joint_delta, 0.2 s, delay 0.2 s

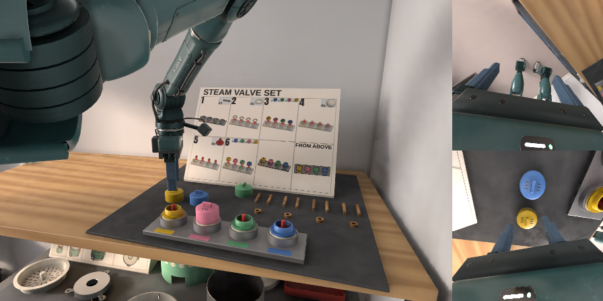R joints -53 132 20 96 -63 51 -54, 456 -374 877, 0 0 -100, -98 22 0, 58. L joints 98 37 -79 111 -78 103 -105, 398 124 1057, 0 0 -100, 0 -100 0, 110. Torso joints 381. Base. Camera -245 -308 1141, 93 -27 -26, -28 -96 -1

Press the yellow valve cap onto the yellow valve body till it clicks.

R455510505484495468503499 B500500500
